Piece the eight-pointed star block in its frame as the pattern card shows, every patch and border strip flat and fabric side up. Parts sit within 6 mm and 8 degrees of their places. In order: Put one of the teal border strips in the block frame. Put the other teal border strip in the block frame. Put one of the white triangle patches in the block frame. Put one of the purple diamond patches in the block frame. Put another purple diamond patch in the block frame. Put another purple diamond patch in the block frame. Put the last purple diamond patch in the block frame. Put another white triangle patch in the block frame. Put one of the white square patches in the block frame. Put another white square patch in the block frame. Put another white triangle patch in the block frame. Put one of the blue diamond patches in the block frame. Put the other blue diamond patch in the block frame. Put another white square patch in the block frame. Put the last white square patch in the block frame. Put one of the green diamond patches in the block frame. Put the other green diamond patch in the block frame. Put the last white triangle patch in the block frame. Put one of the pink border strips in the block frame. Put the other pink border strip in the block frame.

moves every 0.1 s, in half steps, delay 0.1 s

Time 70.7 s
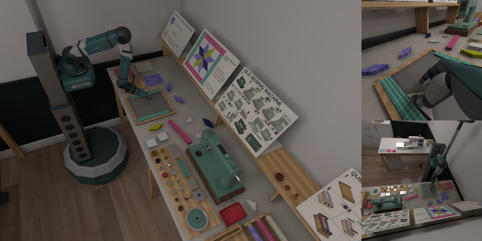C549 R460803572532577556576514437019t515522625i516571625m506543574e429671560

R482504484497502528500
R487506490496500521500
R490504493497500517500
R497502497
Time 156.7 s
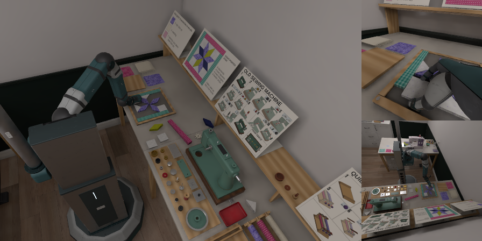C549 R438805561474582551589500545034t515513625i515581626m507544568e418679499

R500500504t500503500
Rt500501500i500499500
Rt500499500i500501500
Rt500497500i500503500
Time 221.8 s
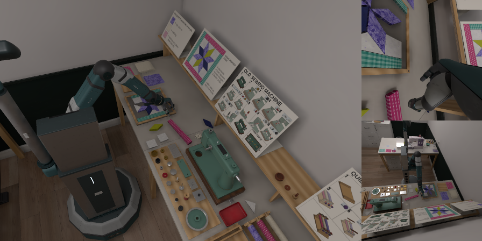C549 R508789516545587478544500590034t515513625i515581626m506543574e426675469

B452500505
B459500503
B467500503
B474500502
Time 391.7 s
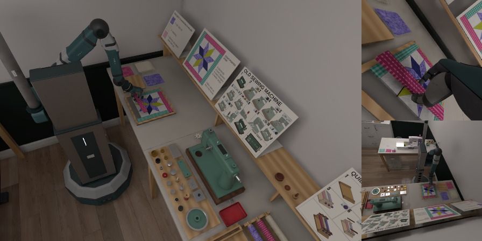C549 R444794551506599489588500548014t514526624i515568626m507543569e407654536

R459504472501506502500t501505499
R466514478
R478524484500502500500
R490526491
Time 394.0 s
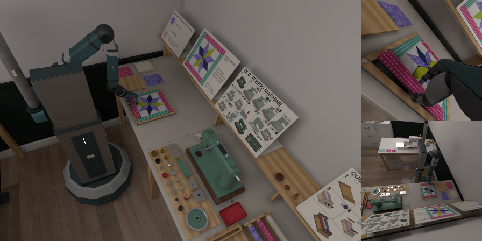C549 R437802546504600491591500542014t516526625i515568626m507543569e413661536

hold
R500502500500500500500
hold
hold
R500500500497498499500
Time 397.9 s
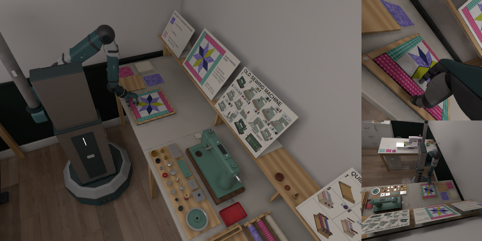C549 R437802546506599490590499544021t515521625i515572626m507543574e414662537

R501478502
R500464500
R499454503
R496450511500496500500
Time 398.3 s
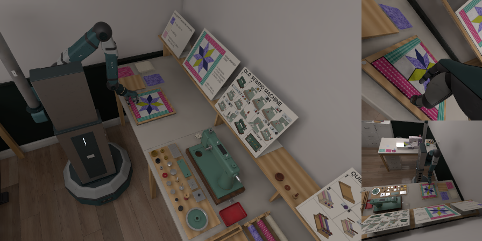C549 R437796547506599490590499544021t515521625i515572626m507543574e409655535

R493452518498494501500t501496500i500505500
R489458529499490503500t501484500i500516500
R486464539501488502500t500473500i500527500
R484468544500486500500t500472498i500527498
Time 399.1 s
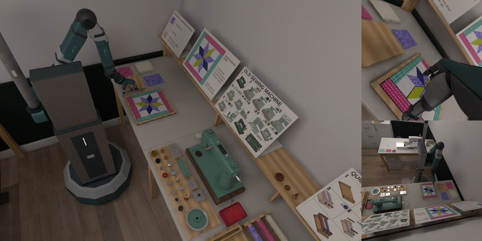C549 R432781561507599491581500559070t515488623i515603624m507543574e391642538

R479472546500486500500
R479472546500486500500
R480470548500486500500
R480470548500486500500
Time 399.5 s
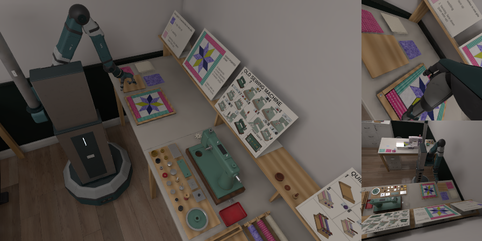C549 R428775571508599491574500567070t515488623i515604624m507543574e383638539

R479472546500488500500
R482474543501488502500
R484474542500488500500
R487480534500490500500
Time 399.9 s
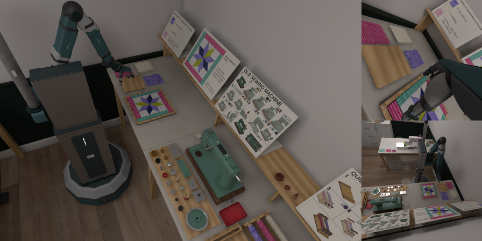C549 R425769579508599492568500573070t515488623i515604624m507543574e377635539

R491486524
R495494513
hold
R499500503500500500500
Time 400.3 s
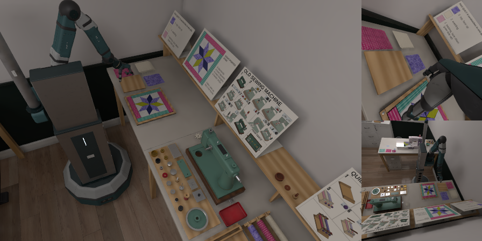C549 R424767582508599493566500575070t515488623i515604624m507543574e375634539

hold
hold
hold
hold
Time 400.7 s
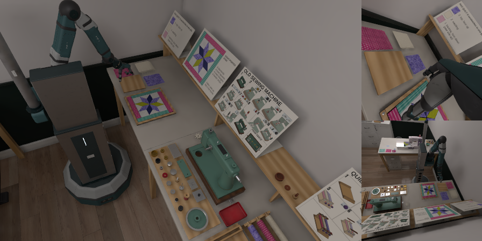C549 R423767582508599493566500575070t515488623i515604624m507543574e375634539

hold
hold
hold
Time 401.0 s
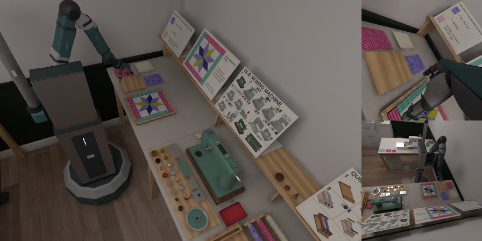C549 R423767582508599493566500575070t515488623i515604624m507543574e375634539

hold
hold
hold
hold
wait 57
done
